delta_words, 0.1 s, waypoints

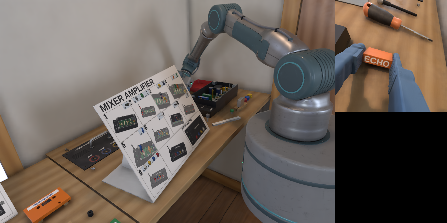R -9 458 1083, -47 66 -59, -78 0 62, 49. Base. Camera 1282, -3 43 90, 100 7 0

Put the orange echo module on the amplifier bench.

R down 2 tipaway 0 close 3 B500500500
